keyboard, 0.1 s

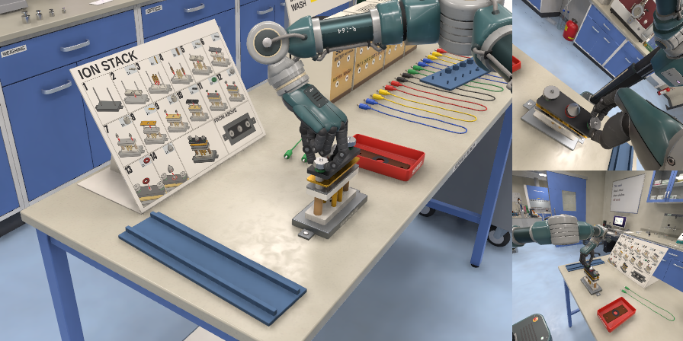R 117 492 893, 0 100 0, 84 0 -54, 17, tips 12 29 124, 24 59 125, 6 62 126, -10 43 56, -22 41 51. Base. Camera 636, 0 50 87, 100 0 0

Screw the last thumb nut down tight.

> e12 x15 thumb 2 0 0
